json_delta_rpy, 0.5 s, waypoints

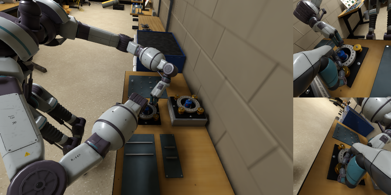R 577 -98 850, 0 -1 -100, 26 97 -1, 6, tips 24 39 133, 27 77 135, 9 54 92. L 700 23 853, -1 2 -100, 56 83 1, 6, tips 24 -39 133, 26 -77 136, 9 -55 93. Base. Camera 548 -707 1554, 9 74 -66, 100 -5 8

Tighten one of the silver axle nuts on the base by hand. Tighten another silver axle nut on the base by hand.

{"right": {"position": {"x": -0.6, "y": 3.6, "z": 1.2}, "rotation": {"roll": 0.9, "pitch": 0.6, "yaw": 46.4}, "thumb": {"thumb_x": 0.1, "thumb_y": 0.1, "thumb_z": 0.0}, "index": {"index_x": 0.0, "index_y": 0.3, "index_z": 0.0}, "middle": {"middle_x": -0.8, "middle_y": 0.3, "middle_z": 1.4}}, "left": {"position": {"x": 1.7, "y": 4.4, "z": 0.0}, "rotation": {"roll": -0.7, "pitch": -0.5, "yaw": 45.8}, "thumb": {"thumb_x": 0.0, "thumb_y": 0.0, "thumb_z": 0.4}, "index": {"index_x": 0.3, "index_y": -0.2, "index_z": 0.0}, "middle": {"middle_x": 0.0, "middle_y": -0.1, "middle_z": 0.2}}, "base": {"forward": 0.0, "left": 0.1, "turn_left": 0.0}}
